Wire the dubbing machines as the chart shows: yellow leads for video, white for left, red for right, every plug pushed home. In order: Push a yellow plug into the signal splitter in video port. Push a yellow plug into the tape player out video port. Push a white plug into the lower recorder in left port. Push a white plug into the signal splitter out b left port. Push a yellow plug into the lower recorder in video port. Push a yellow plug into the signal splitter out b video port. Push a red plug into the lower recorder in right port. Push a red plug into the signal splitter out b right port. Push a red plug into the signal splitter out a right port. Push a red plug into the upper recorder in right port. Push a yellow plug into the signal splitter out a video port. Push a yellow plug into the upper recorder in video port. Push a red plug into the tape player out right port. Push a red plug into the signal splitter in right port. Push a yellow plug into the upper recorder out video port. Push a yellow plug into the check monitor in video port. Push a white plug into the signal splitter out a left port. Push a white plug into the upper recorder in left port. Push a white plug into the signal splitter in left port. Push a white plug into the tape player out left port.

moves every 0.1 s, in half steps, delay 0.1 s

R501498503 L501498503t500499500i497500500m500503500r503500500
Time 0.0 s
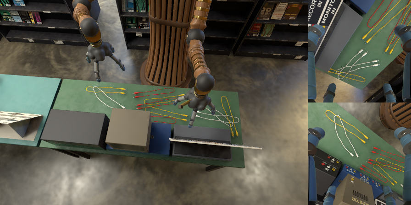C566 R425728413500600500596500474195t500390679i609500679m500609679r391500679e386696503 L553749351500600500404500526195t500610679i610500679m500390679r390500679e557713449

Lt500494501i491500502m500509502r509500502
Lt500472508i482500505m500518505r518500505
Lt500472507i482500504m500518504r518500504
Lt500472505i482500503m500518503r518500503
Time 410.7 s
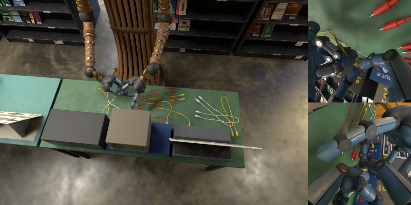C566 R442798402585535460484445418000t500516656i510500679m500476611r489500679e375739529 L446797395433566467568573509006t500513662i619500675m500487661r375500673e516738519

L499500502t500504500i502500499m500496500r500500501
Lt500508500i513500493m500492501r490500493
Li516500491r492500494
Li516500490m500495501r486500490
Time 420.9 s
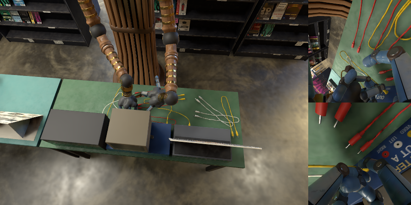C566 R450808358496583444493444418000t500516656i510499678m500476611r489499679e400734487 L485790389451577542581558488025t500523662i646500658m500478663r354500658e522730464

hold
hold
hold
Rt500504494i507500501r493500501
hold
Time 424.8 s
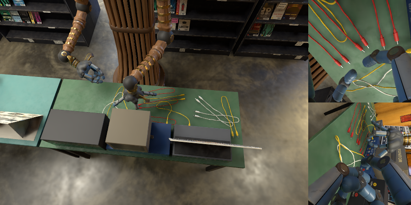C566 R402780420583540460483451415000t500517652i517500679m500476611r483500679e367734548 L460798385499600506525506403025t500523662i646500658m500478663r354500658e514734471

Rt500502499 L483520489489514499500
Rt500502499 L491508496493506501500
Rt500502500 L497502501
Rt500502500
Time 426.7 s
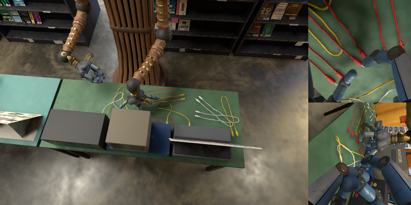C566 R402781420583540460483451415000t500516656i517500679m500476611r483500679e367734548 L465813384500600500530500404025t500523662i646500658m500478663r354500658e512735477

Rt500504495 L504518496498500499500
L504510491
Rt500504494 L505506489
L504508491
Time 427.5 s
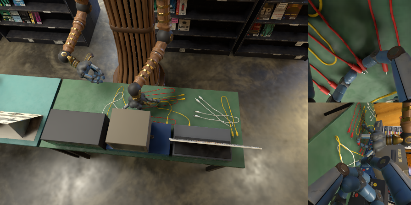C566 R402781420583540460483451415000t500517652i517500679m500476611r483500679e367734548 L466818380501600500530500404025t500523663i646500658m500478663r354500658e513734473

L501502503
Rt500502499 Lm500499500
Rt500502499
Rt500502500
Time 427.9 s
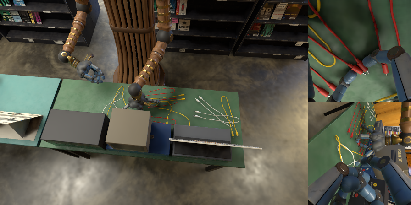C566 R402781420583540460483451415000t500517654i517500679m500476611r483500679e367734548 L467819380500600499530499404026t500523663i646500658m500477663r354500658e514734473

Rt500502500
Rt500503498 Lt500499500
Rt500504495 Lt500494500m500506500
Lt500490500m500511500
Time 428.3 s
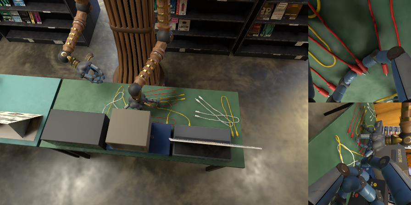C566 R402781420583540460483451415000t500515656i517500679m500476611r483500679e367734547 L467819380500600499530499404025t500522663i646500658m500477663r354500658e513734473

Rt500504494 Lt500498498i499500500m500504497r502500502
Lt500494496i496500504m500510494r506500505
Lt500490493i492500506m500514490r507500506
Li492500506m500514492r508500506
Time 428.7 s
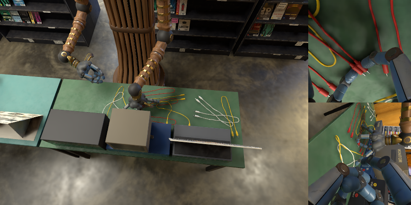C566 R402781420583540460483451415000t500517652i517500679m500476611r483500679e367734548 L467819380500600500530500405017t500518662i644500660m500481662r358500661e513734473

Rt500502498 Li492500506r508500506
Rt500502499 Lt500492495i492500506r508500506
Lt500494497i492500506m500509495r508500506
Rt500502499 Lt500494496i492500506m500510494r508500506
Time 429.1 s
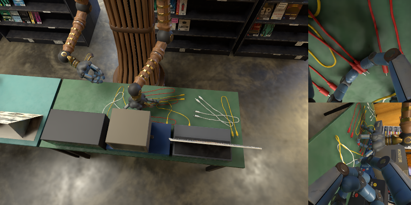C566 R402781420583540460483451415000t500517653i517500679m500476611r483500679e367734547 L467818380501600500530499405014t500516662i640500663m500482662r363500665e514734472

Rt500502499 Lt500493495m500511493r508500506
Rt500502500 L501502503i492500506m500512492
Rt500502500 L501496503t500492494m500513491r507500505
L501490503i492500506m500513491r506500504
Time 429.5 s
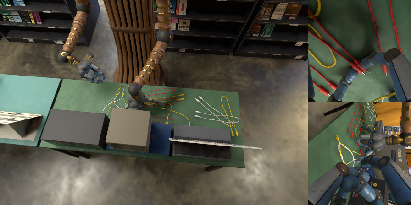C566 R402781420583540460483451415000t500516655i517500679m500476611r483500679e367734547 L467818380500600500530500405015t500517663i638500664m500482663r365500667e514734472

Rt500504495 L501484503i492500505
L500480504i492500505r504500502
Rt500504494 L500480504i492500505r504500503
L501482503i492500505r505500503
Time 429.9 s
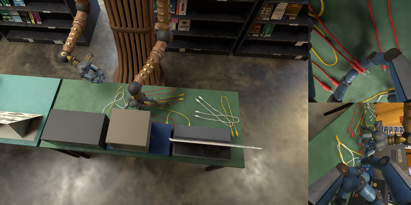C566 R402781420583540460483451414000t500516654i517500679m500476611r483500679e367734548 L466815381500600500530500404015t500517663i628500671m500482663r372500671e513734473

Li492500504
Lr499500499
L501498503i496500502
Rt500502498 L501498503i496500502
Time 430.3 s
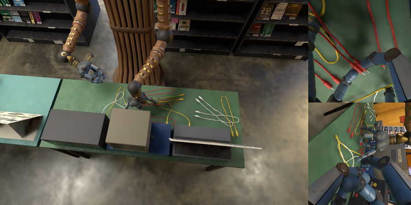C566 R402781420583540460483451415000t500517652i517500679m500476611r483500679e367734548 L466813381500600500530500404015t500517663i619500676m500482663r378500676e513735474

Rt500502499
hold
Rt500502500
Rt500502500
Rt500502500
Rt500503498
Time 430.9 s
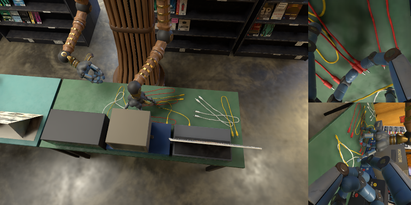C566 R402781420583540460483451415000t500516655i517500679m500476611r483500679e367734548 L466813381500600500530500404015t500517663i616500677m500482663r376500674e513735474

Rt500504495
hold
Rt500504494
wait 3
Rt500502498
Rt500502499
hold
Rt500502499
Rt500502499
Rt500502500
Rt500502500
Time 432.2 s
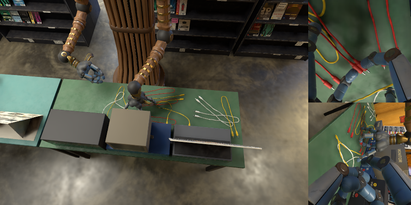C566 R402781420583540460483451415000t500517654i517500679m500475611r483500679e367734548 L466813381500600500530500404015t500517663i616500677m500482663r376500674e513735474

Rt500503498
Rt500504495
hold
Rt500504494
hold
R507500499 L501488503501494503500
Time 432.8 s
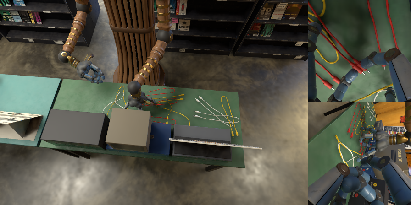C566 R402781420583540460483451415000t500517652i517500679m500476611r483500679e367734548 L466813381500600500530500404015t500517663i616500677m500482663r376500674e513735474

R517504497 L502472505503488508500
R523506494502502501500t500502498 L502462505505484512500
R526508493t500502499 L502462505507480513500
R530508490 L502472505507478513500
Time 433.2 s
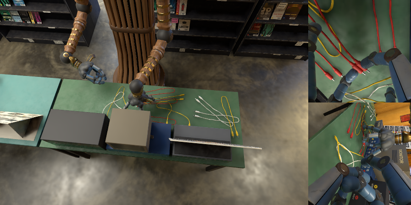C566 R405782418582540460482452414000t500517652i517500679m500476611r483500679e368734547 L466807381494600502539504408015t500517663i616500677m500482663r376500674e513735475

R532510489502502501500t500502499 L501486507508476515500
R535510488t500502499 L499496506508476515500
R533510487502504501500t500502500 L503498504506476514500
R535512488t500502500 L504498504506476514500
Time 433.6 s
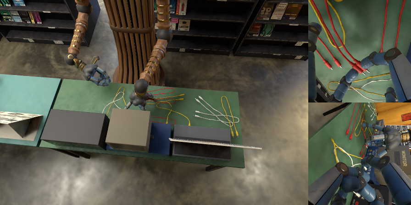C566 R412784415582541460481453414000t500516654i517500679m500475611r483500679e368735545 L466804382482598505554514417015t500517663i616500677m500482663r376500674e513735477

R535512488 L502498505508478515500
R538510487502502501500t500504495 L501498507509478513500
R536512487502504501500 L502498505507476513500
R536512487t500504494 L503498504506476514500
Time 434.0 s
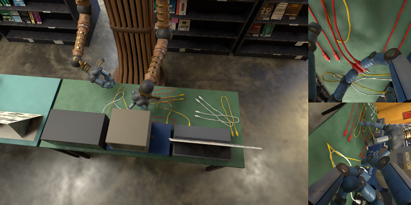C566 R420787412581542459480454414000t500516655i517500679m500476611r483500679e370736543 L466804383471595507566525429015t500517663i616500677m500482663r376500674e513736479

R535512488501502503500 L502498505506478514500
R535510488502502501500 L502500505506478514500
R533510487502504501500 L500500504506476514500
R535510488 L501498503506476514500
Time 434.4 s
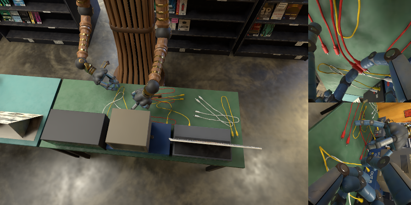C566 R428790409580542458478455414000t500517652i517500679m500476611r483500679e371736541 L466804384459591505574536443015t500517663i616500677m500482663r376500674e511737483

R533510487502502501500t500502498 L502498505506478514500
R534510486502504501500t500502499 L502498505506476514500
R535510484 L502498505508476515500
R536510487502502501500t500502500 L501500507508478515500
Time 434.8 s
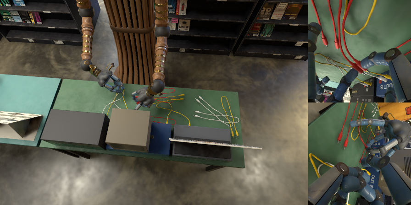C566 R436793405579543457477456413000t500517653i517500679m500476611r483500679e373737538 L466803384449586501578547460015t500517663i616500677m500482663r376500674e509738487

R533510487502502501500t500502500 L501500507506478514500
R532510489502502501500t500502500 L501502507507476513500
R534510490t500503498 L499502506507476513500
R532512489502504501500t500504495 L499502506506478514500
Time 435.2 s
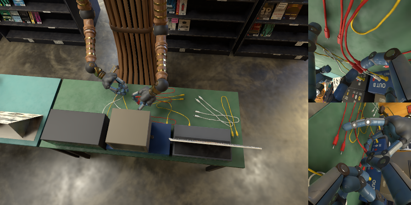C566 R443795402578544456476457413000t500515656i517500679m500476611r483500679e375738534 L466804385440580496579557477015t500517663i616500677m500482663r376500674e507739491

R530512488 L501502507506476514500
R530508490t500504494 L501502507506476514500
R524508492500502500500 L498504508506476514500
R521508495502502501500 L499504506506478514500
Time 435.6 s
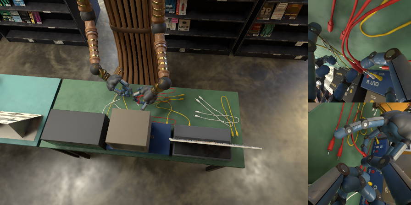C566 R450798399578545455475457413000t500517652i517500679m500476611r483500679e376739530 L466804386433574488574567494015t500517663i616500677m500482663r376500674e503739497

R519504494 L499504506505480512500
R516504495t500502498 L500502504504482509500
R516504495500502500500t500502499 L497502505504488509500
R511502496 L500502504502492505500
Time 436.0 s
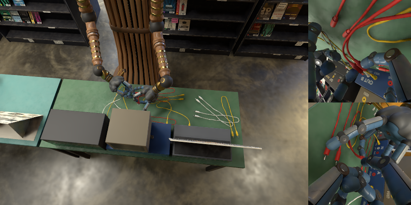C566 R454800398577545455474458413000t500517652i517500679m500476611r483500679e378739527 L465805386429568481568573507015t500517663i616500677m500482663r376500674e499739501

R504498500t500502499 L501500503
R501498503t500502499
Rt500502500
Rt500502500
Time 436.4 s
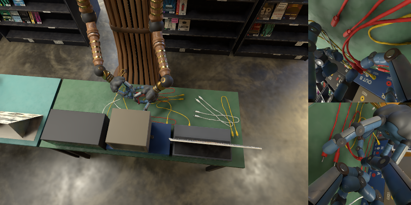C566 R455800397577545455473458413000t500516654i517500679m500475611r483500679e378739527 L465805386429567480567574509015t500517663i616500677m500482663r376500674e499739502

Rt500503498
Rt500504495
R497498501 L496498503
Rt500504494
R499498502
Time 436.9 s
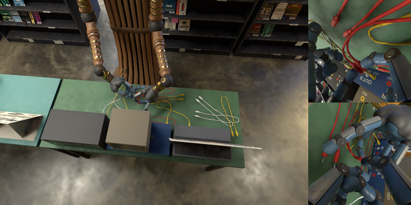C566 R455800397577545455473458413000t500516654i517500679m500476611r483500679e378739527 L465805386429567480567574509015t500517663i616500677m500482663r376500674e498739502

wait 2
Rt500502498
Rt500502499
hold
Rt500502499
Rt500502499
Rt500502500
R506502496t500502500
R516508490502502501500
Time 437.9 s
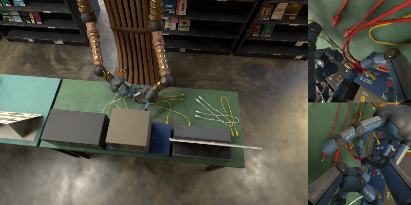C566 R455800397577545455473458413000t500516655i517500679m500476611r483500679e378739527 L465805386429567480567574509015t500517663i616500677m500482663r376500674e498739502

R521512486t500504495
R521512484502502501500
R521510486500502500500t500504494
R516508490
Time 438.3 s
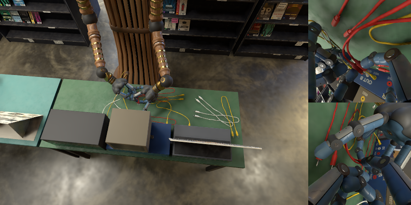C566 R459803394576546454473459413000t500516654i517500679m500476611r483500679e380739523 L465805386429567480567574509015t500517663i616500677m500482663r376500674e498739502

R509504496
hold
hold
Rt500502498
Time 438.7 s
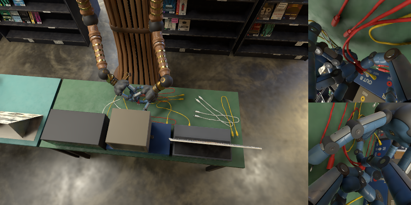C566 R462804392576546454472459413000t500517652i517500679m500476611r483500679e381739520 L465805386429567480567574509015t500517663i616500677m500482663r376500674e498739502

Rt500502499i491500498r508500499
hold
Rt500502500i490500497r509500498
Rt500502500i489499495r507500497
Rt500502500i487499494r511500495 L501498503
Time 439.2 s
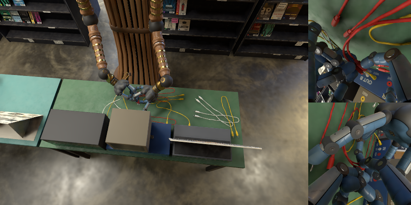C566 R462804392576546454472459413000t500517654i512500679m500476611r489500679e381739520 L465805386429567480567574509015t500517663i616500677m500482663r376500674e498739502

Ri486499492r514499492
Rt500504495i484499490r515499491
Rr516500490
Rt500504494
Rr516501490
hold
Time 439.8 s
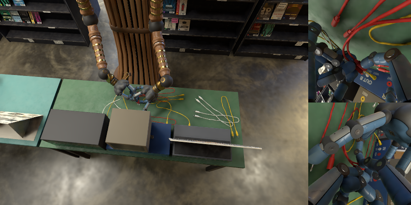C566 R462804392576546454472459413000t500517652i511500679m500476611r490499678e381739520 L465806387429567480567574509015t500517663i616500677m500482663r376500674e498739502

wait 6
L500498500t500495497m500508495r497500498
L504500497t500499499m500502499r499500500
L504502497t500501500m500499500
L505502498t500502500m499498500
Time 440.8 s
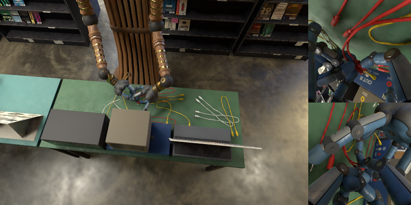C566 R462804392576546454472459413000t500516653i511500679m500476611r490500678e381739520 L465806386429567480567574509016t500517663i616500677m501481664r377500675e499739502

L508498497t500503500m499498499r500500501
L513492497t500503500m500498500r499500500
L521484499t500504500i506500497m500497499r497500499
L529478501r495500497
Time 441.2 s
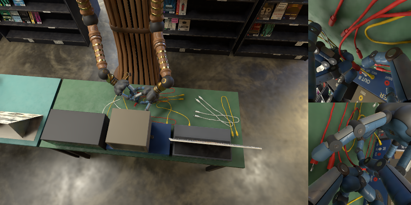C566 R462804392576546454472459413000t500517652i511500679m500476611r490500678e381739520 L467805385429567480567574509022t500520663i616500677m500478664r376500674e500739501

L536474504i516500491m500499500r489500493
L534472508i517500490r488500491
L521482506i516500489m500501500r491500493
L505494503i513500490r488500490
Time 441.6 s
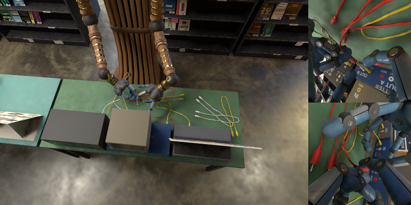C566 R462804392576546454472459413000t500517652i511500679m500476611r490500678e381739521 L474800386429567479567574509026t500523663i631500669m500477663r368500669e500739501

Li510500492r488500490
Lr489500491
R497496501501500503500 Li503500497
R488490501500502509500
